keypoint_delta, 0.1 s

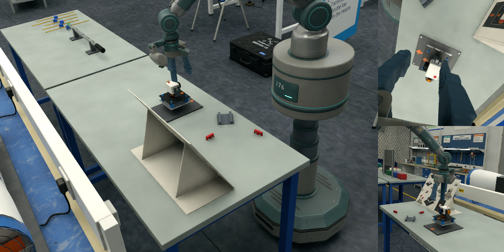R -124 738 1438, 0 100 0, -77 0 -63, 63. Base. Camera 915, -5 56 82, 100 9 0

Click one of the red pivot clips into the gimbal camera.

R529499480492501510510501491 B500500500
